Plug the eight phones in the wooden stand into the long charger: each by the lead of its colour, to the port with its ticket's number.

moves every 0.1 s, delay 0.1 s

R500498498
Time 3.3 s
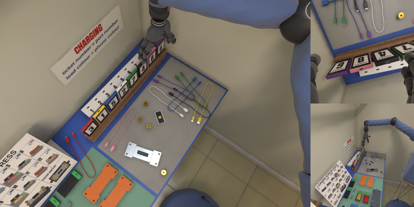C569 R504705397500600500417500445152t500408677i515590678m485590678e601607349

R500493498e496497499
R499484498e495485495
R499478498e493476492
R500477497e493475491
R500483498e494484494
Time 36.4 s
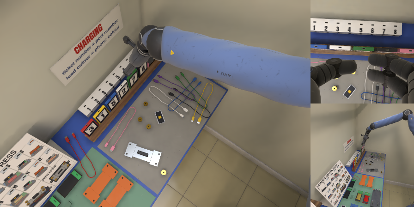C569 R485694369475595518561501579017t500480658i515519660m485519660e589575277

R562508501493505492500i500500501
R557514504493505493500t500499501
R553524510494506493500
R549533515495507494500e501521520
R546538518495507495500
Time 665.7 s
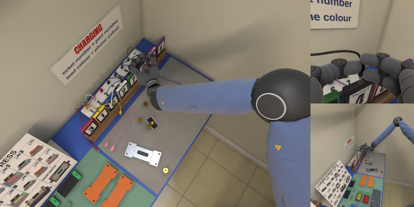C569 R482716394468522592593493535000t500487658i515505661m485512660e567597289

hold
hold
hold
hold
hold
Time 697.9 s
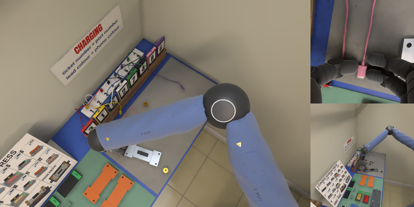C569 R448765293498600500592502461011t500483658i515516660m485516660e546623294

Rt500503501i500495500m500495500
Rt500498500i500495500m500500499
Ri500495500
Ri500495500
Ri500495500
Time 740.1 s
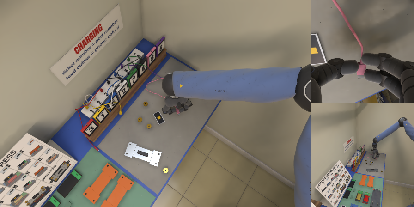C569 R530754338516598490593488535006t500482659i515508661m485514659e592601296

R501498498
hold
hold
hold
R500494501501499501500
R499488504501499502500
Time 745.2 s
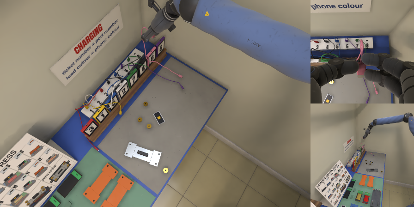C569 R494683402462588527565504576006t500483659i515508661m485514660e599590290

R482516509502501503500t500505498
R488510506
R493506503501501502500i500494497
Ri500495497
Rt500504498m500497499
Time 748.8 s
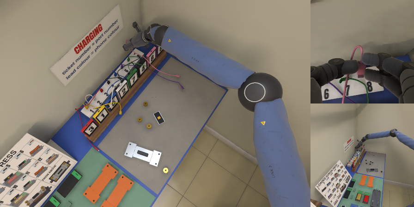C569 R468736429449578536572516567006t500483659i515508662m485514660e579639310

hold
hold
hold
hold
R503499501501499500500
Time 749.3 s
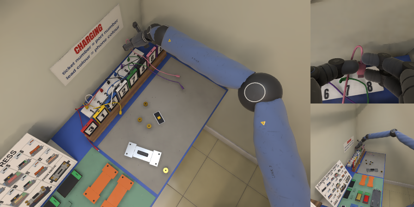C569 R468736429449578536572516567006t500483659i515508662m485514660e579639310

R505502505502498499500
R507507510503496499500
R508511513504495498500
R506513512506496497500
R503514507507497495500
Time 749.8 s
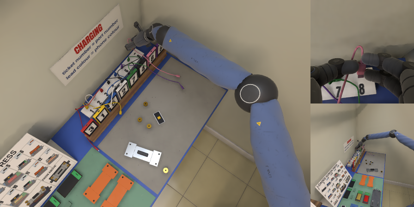C569 R470741435449578537568510572006t500483659i515508662m485514660e576644311

R497514499508498494500t500505498
R494513493508499494500t500504498
R493510490506500496500
R493507490504500498500
R495505491
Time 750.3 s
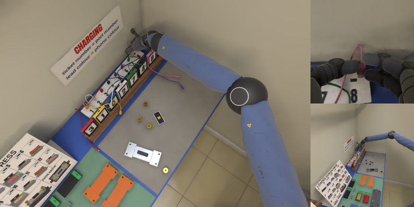C569 R468749435456578545567495574006t500483659i515508662m485514660e572645310

R497502494
R499499496500500501500
hold
hold
hold
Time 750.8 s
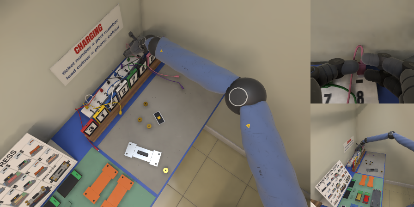C569 R466751433455577546567495574006t500483659i515508662m485514660e571646310

hold
hold
hold
hold
hold
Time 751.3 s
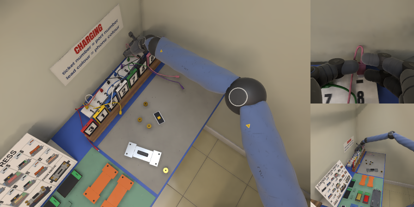C569 R466751433455577546567495574006t500483659i515508662m485514660e571646310

hold
hold
hold
R502499496502499498500
R503501494504498497500
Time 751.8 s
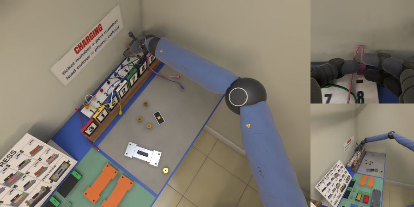C569 R466751433456577546567494574006t500483659i515508662m485514660e571645310

R504501493504498497500
R503500495503498497500
R503501496502499498500t500505498
Rt500505497
R502499498t500506497i500494496
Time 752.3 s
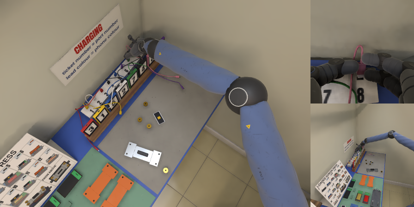C569 R467752431458577549564487575006t500483659i515508662m485514660e571643309

hold
hold
R502500498501499501500
R502500497500499502500
R502501498
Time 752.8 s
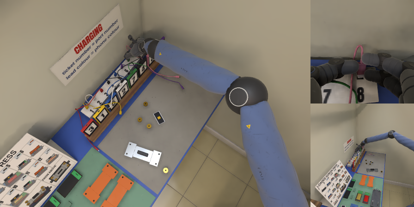C569 R467752431457576548564488576006t500483659i515508662m485514660e571643309

R502502498500498501500t500505497
R502502498499497501500
R502501498498498501500
R502501498
hold
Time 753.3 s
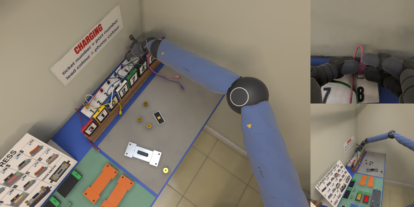C569 R467753431454577545562492578006t500483659i515508662m485514660e572644310

R502500498501499500500
hold
hold
R502501497500499500500t500505498i500495497
R503501497499498501500
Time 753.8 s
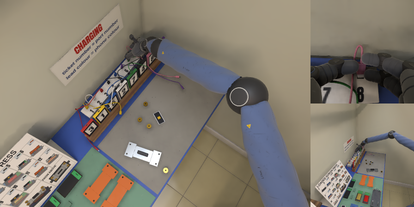C569 R467753431454577544562492578006t500483659i515508662m485514660e572644310

R504501498497496502500
R505501498495495502500m500497499
R505500498495495503500
R505498497495494504500t500504498
R506498498494494503500
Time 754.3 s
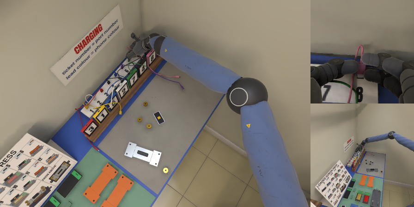C569 R468753431449578535557500582006t500483659i515508662m485514660e574648311

R506498498494495503500
hold
R504497497
hold
hold
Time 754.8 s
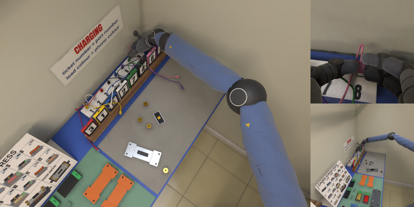C569 R469753431444578527552507585006t500482660i515508662m485513660e575650312

R502498498
hold
R503498497498499501500
R505498496496498501500
R505498496496499500500
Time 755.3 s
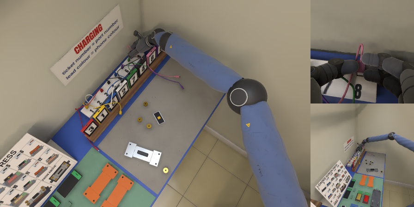C569 R469753431443578525551509585006t500482660i515507661m485513660e575652312

R505497496496499500500i500496498
R505497495497499500500
R505497494498500499500
R505498494498500499500
R505498495498500499500
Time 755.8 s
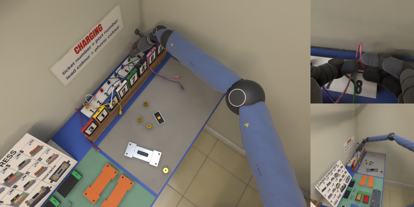C569 R470752430444580520551514585005t500482660i515507661m485511659e574652312

R504498495499500499500
hold
R502499496
hold
hold
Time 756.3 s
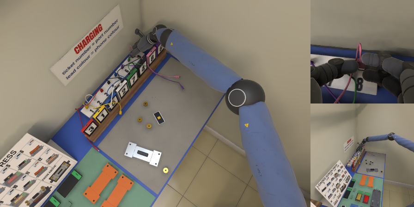C569 R471752429445581519551514585005t500482660i515507661m485511659e574652312

R504499495500500499500
R504499494499500499500
R505499494498500498500
R505500494498500498500
R504501493498500498500
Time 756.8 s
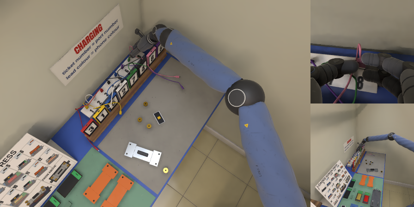C569 R472752429447583518551515585005t500482660i515507661m485511659e573652311

R505501493498500497500
R505502494498500497500
R504503494498500498500
R504502494
hold
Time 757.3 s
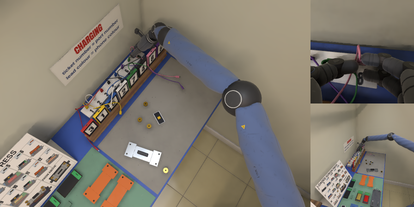C569 R473752428450585516552515584005t500482660i515508660m485511659e571652311

hold
hold
R502502494t500507496i500494498m500498499
R502503494499499499500
R503504494i500493498
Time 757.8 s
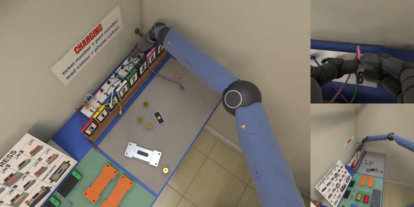C569 R473752428450585516552515584004t500482660i515507660m485511659e570652311

R503506494499500499500
R502505494499500499500
R502505495
R502505495499500499500
R503506494
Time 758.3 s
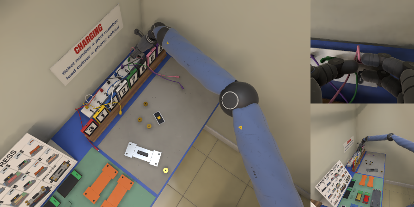C569 R473753427451586514552515584004t500482660i515507660m485510659e568654310

hold
hold
hold
R502503495t500506497i500496499m500501500
R502501496t500500499i500505500m500507501
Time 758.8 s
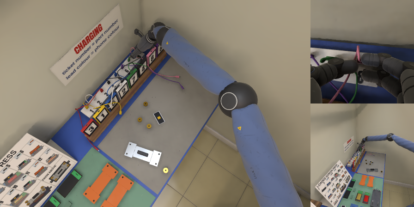C569 R473753427452586514552515584004t500482660i515507660m485510658e568654310

R502500496t500493499i500515500m500514501
Rt500490500i500514500m500515501
R504497495t500490501i500515502
R505494494499500499500t500495500i500514502
R508487494499500498500i500507501
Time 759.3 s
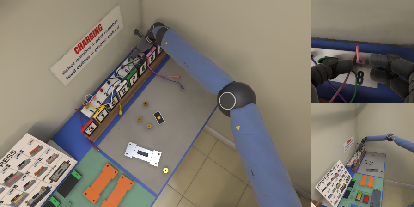C569 R473753427452587513552516584030t500472659i515524659m485526660e567654310

R511484494498500497500t500500499i500502500
R511480495498499497500i500499500
R512478496
R512477496499500498500
R512479496498500498500
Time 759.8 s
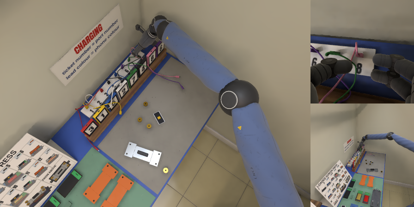C569 R478744427456589511552516584032t500472658i515526660m485526660e568647309

R509483496
R506489496499500499500
R504493496
hold
hold
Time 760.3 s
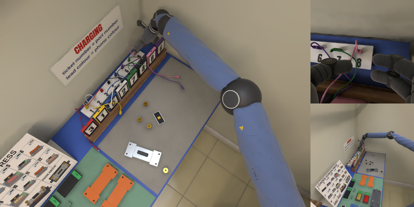C569 R481740427458590509553516583032t500472658i515526660m485526660e567645309

R502498496
R502497496
R503492495501500500500
R505485494502501501500
R506479493503501501500
R507475494503501501500
R506475494503501500500
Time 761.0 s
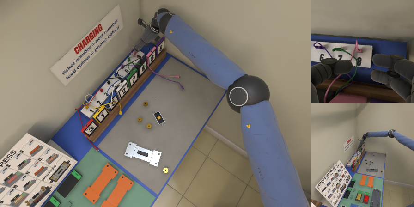C569 R482734426457590512554514583032t500472658i515526660m485526660e573636308

R508473493504502501500e510478496
R511468491505503502500e516468493
R517463488507502503500e522460490
R523465483509502505500e528454486
R528470479510502507500e535456484
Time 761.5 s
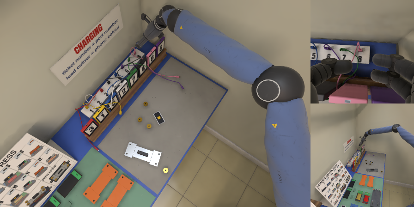C569 R488718422455586524557507582032t500472658i515526660m485526660e587611301

R532474477510502508500
R531478478509502508500
R524484484507501506500
R515490490504500504500
R507495495
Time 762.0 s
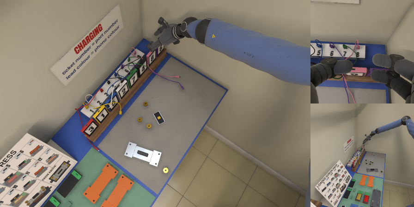C569 R501707413446574539559501581032t500472658i515526660m485526660e606594293

R502498498500500500500
hold
hold
R502492498498500497500t500505500i500495500m500495500
R504486497495500492500
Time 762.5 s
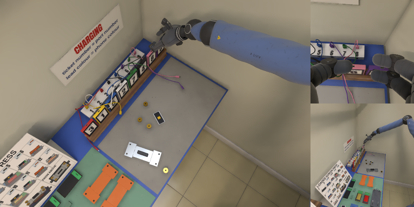C569 R503707412446574539559501581032t500472658i515526660m485526660e606593292

R505480496491499487500i500495500e474498498
R507476496489499484500t500503500i500496500m500496500
R513477492488498482500
R523481486488496481500t500503500
R533491480490493481500t500500499i500499500
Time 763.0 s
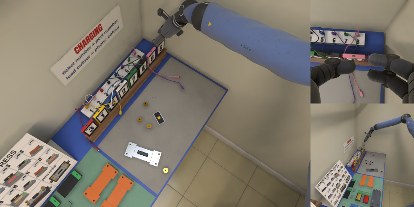C569 R508697409467591523557500582019t500478658i515519660m485520660e590586287

R542503476492488483500t500501500
R542520477494484486500i500499500m500499500
R537536482496482489500
R531549487497481490500t500501500i500499500m500499500
R526555490497480491500i500500501
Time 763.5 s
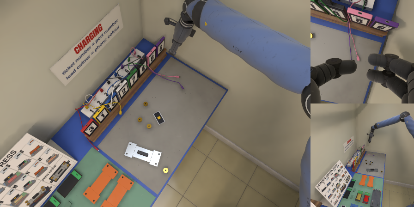C569 R528707398488599508533497594017t500479658i515518660m485518660e580585283

R523555491497480492500
R522555490497482493500i500501500
R518554492497486495500m500501500e476535517
R511555495498492497500e472540518
R505548498499496499500e475538516
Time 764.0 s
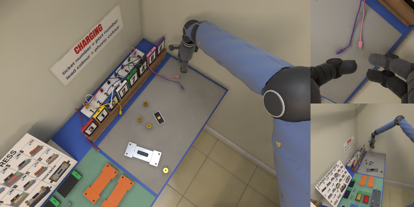C569 R538738394499600500502500600016t500480658i515519660m485518660e567598290

R502534499
R501517499
R501505498
hold
hold
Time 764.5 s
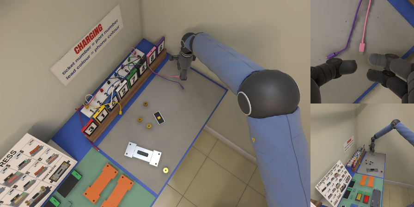C569 R539752394499600499500501600017t500480658i515519660m485519660e563604292

hold
hold
hold
R501498500
hold
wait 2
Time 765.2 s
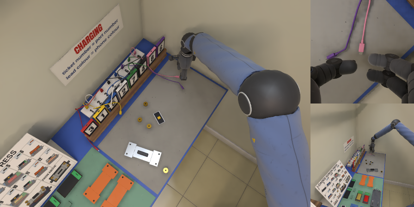C569 R538752394499600500500500600017t500480658i515519660m485519660e563604292

R498502499
R495506498500499500500
R491512498500497500500
R488517498501497500500e486524508
R488520498501497500500e483526507
R490519498500497500500e487526508
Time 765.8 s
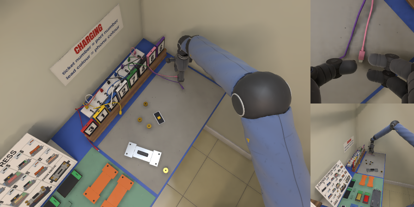C569 R534758393500600500497500600017t500480658i515519660m485519660e558610293

R494515499500498501500e495522509
R498513498
R501509498
R501504498
R500502499m500500501
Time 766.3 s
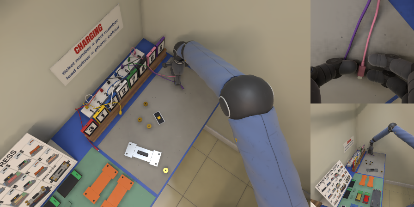C569 R531766393499600500494500600016t500480658i515519660m485519659e556615295

Rt500500501
Ri500500501
hold
hold
Rt500500501
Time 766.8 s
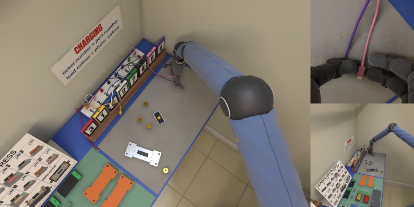C569 R531766393499600500494500600016t500480658i515518660m485518659e556615295

Rt500504501i500496501m500497501
Rm500496501
R501502498t500504500i500495500m500496500
Rt500504500i500495500m500495500
Ri500495500m500495500
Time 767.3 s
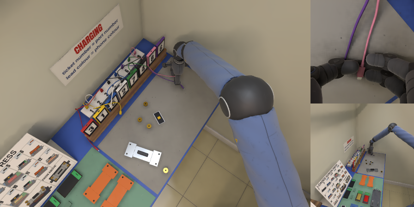C569 R531766393499600500494500600008t500484658i515514660m485515660e556615295

Rt500500501i500495501
Rt500498500i500495500m500501500
Ri500495500
Ri500495500
Ri500495500
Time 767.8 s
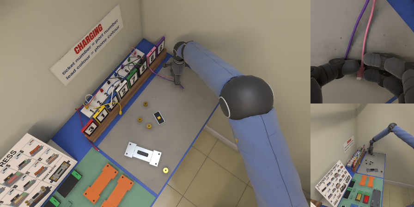C569 R531766394499600500494500600005t500483658i515509660m485513659e556615295

hold
Ri500495500m500501501
Rt500501500i500499500m500500501
R501499498t500503499i500499499m500498500
R502496498t500505498i500498498m500497499
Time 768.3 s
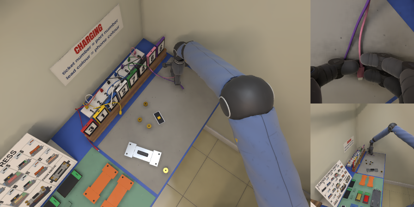C569 R531766394499600500494500600004t500483658i515506660m485514659e556615295

R502493498
R501489498t500504499
R501485498t500502500i500498499
R501482499
R502480499t500500501i500498500m500499500
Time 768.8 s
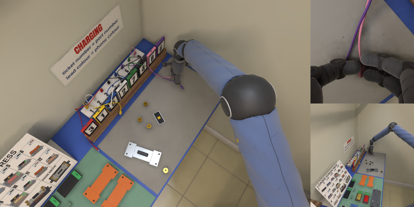C569 R531761393499600500494500600001t500486657i515507660m485513660e556611293

R501480500
R501486500
Rt500501500m500498500
hold
R501499499m500498499
